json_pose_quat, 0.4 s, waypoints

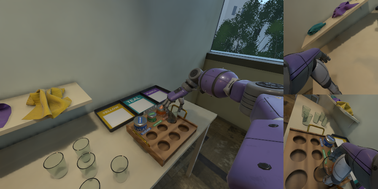R 446 -549 914, 0 0 -100, 63 78 0, 55, tips 15 11 124, 24 82 126, 6 81 125, -11 43 56. L 384 455 1003, 0 0 -100, -100 1 0, 96, tips 15 12 123, 21 -106 124, 4 -106 125, -13 -107 122. Base. Head -41 29. Camera 160 -60 1321, 65 -58 -49, -66 -75 0
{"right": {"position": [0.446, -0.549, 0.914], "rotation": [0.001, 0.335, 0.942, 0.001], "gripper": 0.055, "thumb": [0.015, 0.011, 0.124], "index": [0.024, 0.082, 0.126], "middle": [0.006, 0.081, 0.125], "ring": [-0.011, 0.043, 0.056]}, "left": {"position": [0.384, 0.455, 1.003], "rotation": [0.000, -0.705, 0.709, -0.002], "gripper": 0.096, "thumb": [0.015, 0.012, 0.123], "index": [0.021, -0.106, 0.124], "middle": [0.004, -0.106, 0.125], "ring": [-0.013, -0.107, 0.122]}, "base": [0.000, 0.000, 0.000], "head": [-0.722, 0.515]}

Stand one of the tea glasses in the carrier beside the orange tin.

{"right": {"position": [0.446, -0.549, 0.905], "gripper": 0.040, "thumb": [0.016, 0.023, 0.123], "index": [0.023, 0.076, 0.125], "middle": [0.006, 0.075, 0.124]}}
